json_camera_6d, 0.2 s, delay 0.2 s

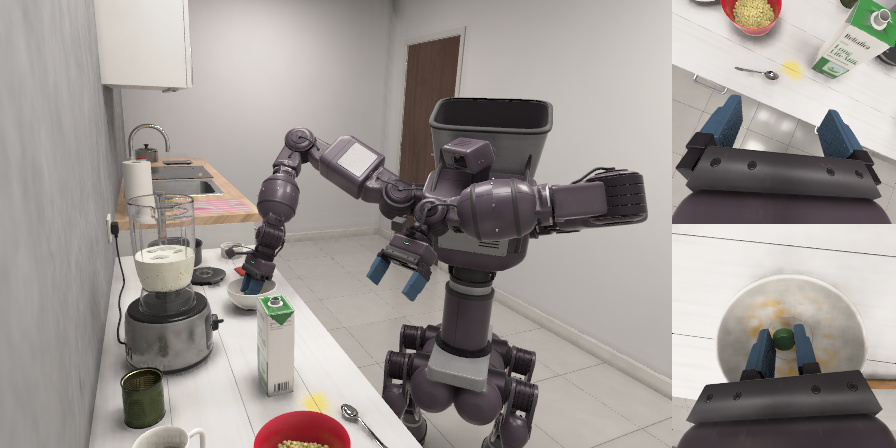R -258 201 1335, -34 94 -1, -64 -22 74, 26. L 117 126 931, -55 81 -22, -62 -22 75, 94. Camera 1398, 4 -97 -26
{"right": {"position": [-0.258, 0.201, 1.335], "rotation": [-0.691, -0.261, -0.675, -0.637, -0.223, 0.738], "gripper": 0.026}, "left": {"position": [0.117, 0.126, 0.931], "rotation": [-0.563, -0.546, -0.621, -0.621, -0.217, 0.754], "gripper": 0.094}}

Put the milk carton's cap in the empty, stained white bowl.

{"right": {"position": [-0.258, 0.219, 1.339], "rotation": [-0.690, -0.260, -0.675, -0.637, -0.224, 0.738], "gripper": 0.037}, "left": {"position": [0.117, 0.126, 0.931], "rotation": [-0.563, -0.545, -0.621, -0.621, -0.217, 0.753], "gripper": 0.094}}
